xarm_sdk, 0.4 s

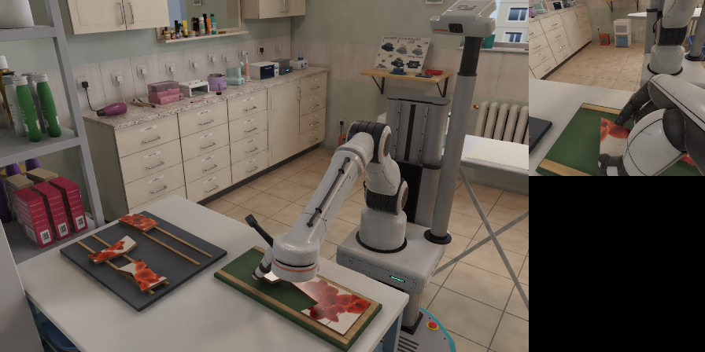R 563 -118 48, -3 -63 -78, -100 5 0, 34, tips 23 29 176, 20 104 178, 9 64 89, -14 61 80, -31 59 72. Base. Camera 1244 387 686, -73 -55 -41, -59 81 -2
arm.set_servo_cartesian([562.6, -117.7, 48.4, 180.0, -38.8, -92.9])
arm.set_gripper_position(210)
arm.move_thumb(22.8, 29.1, 176.1)
arm.move_index(20.1, 104.4, 177.8)
arm.move_middle(9.0, 63.7, 89.1)
arm.move_ring(-14.3, 61.4, 79.7)
arm.move_little(-31.1, 59.4, 72.3)
base.move(0.0, 0.0, 0.0)

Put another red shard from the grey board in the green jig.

arm.set_servo_cartesian([562.5, -117.1, 36.0, 180.0, -36.8, -93.4])
arm.set_gripper_position(115)
arm.move_thumb(24.7, 52.1, 171.0)
arm.move_index(24.2, 79.5, 172.0)
arm.move_middle(9.0, 63.7, 89.0)
arm.move_ring(-14.6, 61.8, 79.4)
arm.move_little(-30.4, 59.4, 72.3)
base.move(-0.1, 0.0, 0.0)
